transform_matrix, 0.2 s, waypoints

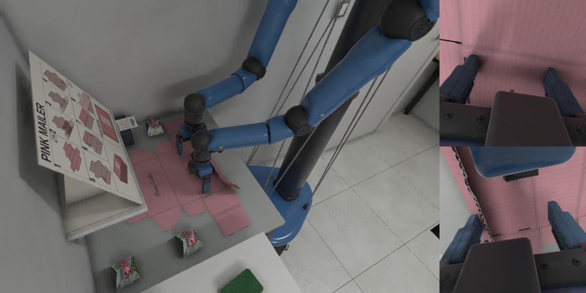R 501 -73 73, 5 0 -100, 100 2 5, 94. L 516 47 15, 1 0 -100, 1 -100 0, 94. Base. Camera 772 572 875, -35 -56 -75, -89 45 8
right matrix: -0.015 0.999 0.052 0.501 1.000 0.015 0.000 -0.073 -0.001 0.052 -0.999 0.073; gripper: 0.094
left matrix: 1.000 0.015 0.010 0.516 0.015 -1.000 0.000 0.047 0.010 0.000 -1.000 0.015; gripper: 0.094
base: 0.000 0.000 0.000

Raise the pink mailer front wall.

right matrix: -0.016 0.999 0.049 0.482 1.000 0.016 -0.001 -0.073 -0.001 0.049 -0.999 0.080
left matrix: 1.000 0.007 -0.002 0.510 0.007 -1.000 0.001 0.048 -0.002 -0.001 -1.000 -0.004
